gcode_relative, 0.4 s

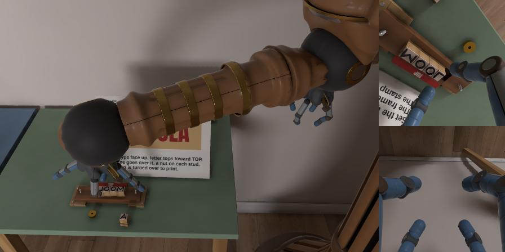R 366 -208 99, 16 2 -99, 98 13 16, 90, tips 0 -55 179, 54 0 179, 0 55 179, -54 0 179. L 568 606 90, 13 11 -99, -76 65 -3, 40, tips 0 30 179, 138 0 164, 0 -30 178, -146 0 157. Base. Camera -194 789 973, 61 -45 -66, -61 -79 -3

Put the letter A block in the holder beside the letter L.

T1 G91 G1 X-0.7 Y0.0 Z0.3 A0.0 B0.0 C0.0 S90.4
T2 G91 G1 X-79.2 Y-5.8 Z10.1 A2.3 B-1.1 C-2.4 S40.7
T2 M100 (index) 1.9 0.0 -1.6
